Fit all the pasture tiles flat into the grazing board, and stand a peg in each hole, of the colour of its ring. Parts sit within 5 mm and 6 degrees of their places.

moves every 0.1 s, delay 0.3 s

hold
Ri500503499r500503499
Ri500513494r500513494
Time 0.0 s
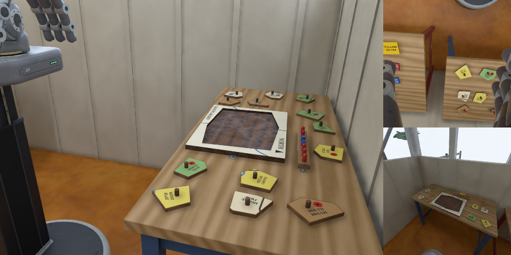C524 R417525418500600502527498596152t500408676i530590678m500590678r470590678e352428486

Ri500520490r500520490
Ri500528482r500528482
Ri500522485r500522485
Ri500515489r500515489
Ri500507494r500507494
hold
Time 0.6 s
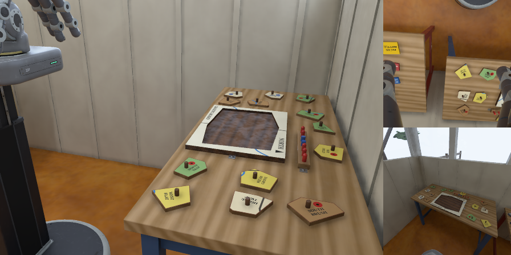C524 R417525418500600502527498596152t500407676i530614666m500590678r470614666e352428486

Ri500502498r500502498
Ri500504496r500504496 B501500503
B505500511
B510500522
B514500533
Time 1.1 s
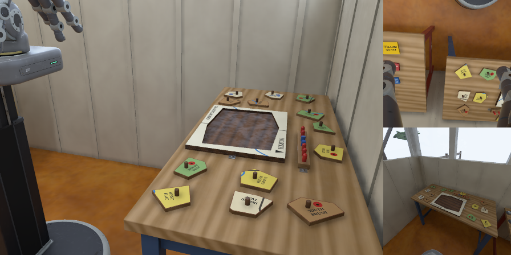C524 R417525418500600502527498596152t500407676i530622660m500590678r470622660e352428486

R502500501 B519501543
R501500501 B523501551
R502500501 B526501558
B528502565
B531502572
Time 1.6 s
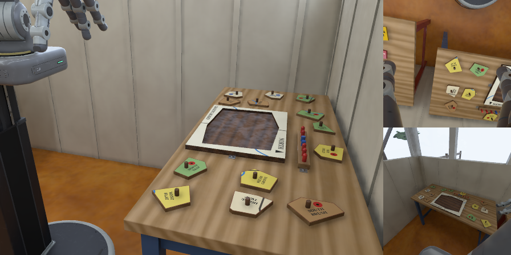C524 R435525428500600502515498599152t500407676i530622659m500590678r470622659e361428487

B533502573
R500500501 B534502576
B534503577
B533503576
B532502572
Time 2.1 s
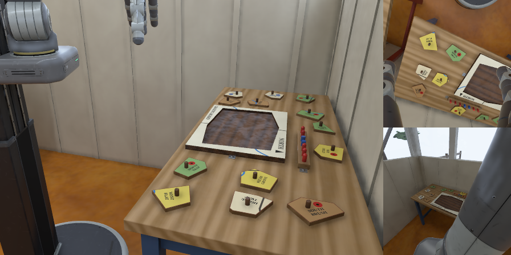C524 R472525456499600502489498599152t500407676i530622659m500590678r470622659e383428493

B531502567
B529502564
R500500500 B525502557
B521501548
B517501538
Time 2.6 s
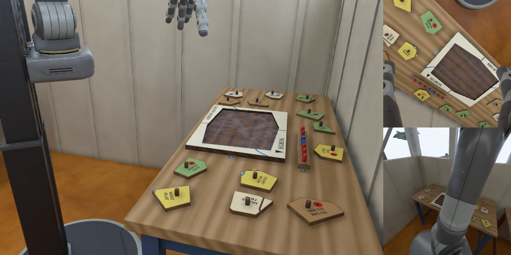C524 R500525495499600501461498592152t500407676i530622659m500590678r470622659e405428506

B513501530
R500500499 B509501520
B504501509
R499499498 B503501498
B505501487
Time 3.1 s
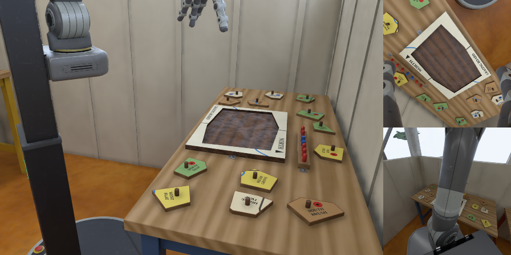C524 R511525520498600501447498585152t500407676i530622659m500590678r470622659e417428517

B510500476
R502501500 B514500465
B518500455
B522499446
R500500499 B526499438
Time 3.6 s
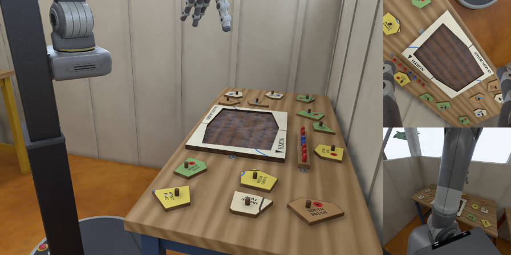C524 R514525517499600501451499587152t500407676i530622659m500590678r470622659e419428518

B528499432
B530498425
R499500499 B532498420
B533498420
B534497418
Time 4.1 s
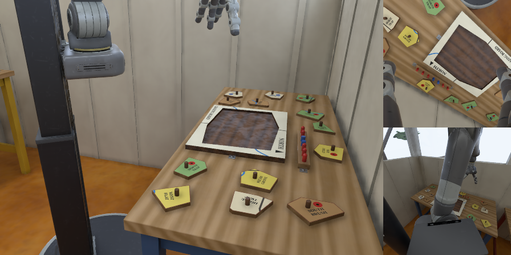C524 R522525494499600501471498596152t500407676i530622659m500590678r470622659e429428516

B533497419
B532497423
B530498428
B528498434
B526498440
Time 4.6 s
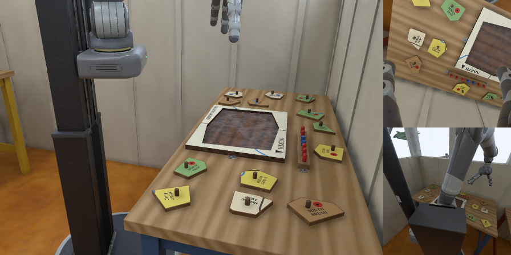C524 R524525461499600502501498600152t500407676i530622659m500590678r470622659e442428511

B523498447
R500500500 B518499457
R500500501 B513499469
R500499502 B510499479
B505499489
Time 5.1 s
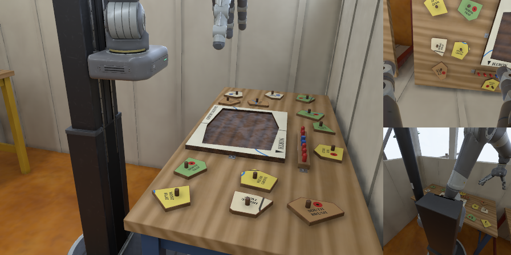C524 R518525436500600502524498597152t500407676i530622659m500590678r470622659e451428503

hold
hold
hold
R501500500
hold
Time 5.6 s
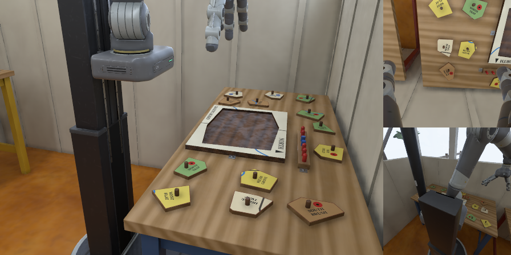C524 R516525431500600502529498596152t500407676i530622659m500590678r470622659e453428500

hold
hold
R505508499t500502501i500502498m500497501r500502498 B500500500
R511517498t500506503i500500499m500490504r500500499
R516526496t500503501i500503497m500498501r500503497
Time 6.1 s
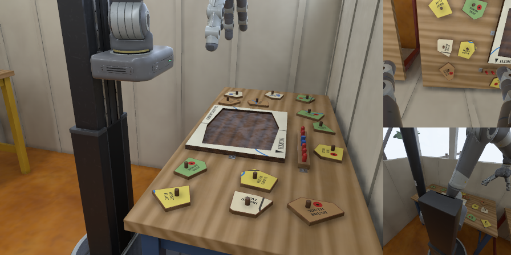C524 R517525431500600502529498596152t500407676i530622659m500590678r470622659e453428500

R519532495t500508503i500501499m500488504r500501499
R520534495t500500498i500506495m500503497r500506495
R521534496t500502498m500497497
R521534497t500499498m500504497
R521533497499499499500t500502499m500499499
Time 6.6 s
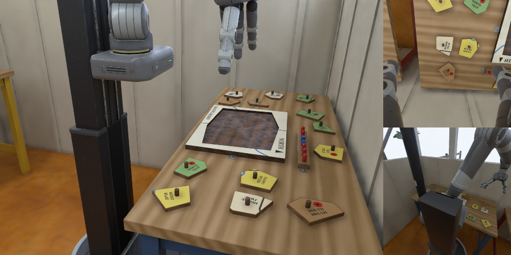C524 R524537430499600502529498596145t500413678i530619662m500582681r470619662e455431491

R520532496t500503499m500496499
R519532495t500508499m500496499
R520533494t500504500m500496500
R520533494t500507500m500495500
R521534495t500502500m500494500e517522477
